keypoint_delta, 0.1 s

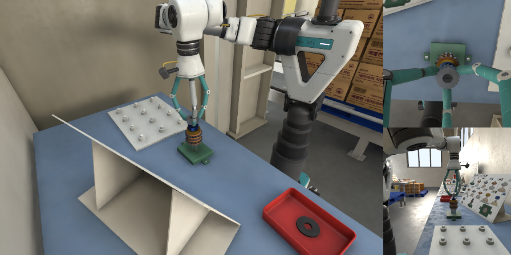R -16 345 550, 0 100 0, -14 0 99, 33, tips 0 -22 198, 20 12 199, -20 12 199. Base. Camera 490, -3 57 82, 100 6 0

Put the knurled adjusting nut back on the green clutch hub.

R500506500498501514502500485t500518494i475486490m524485490 B500500500
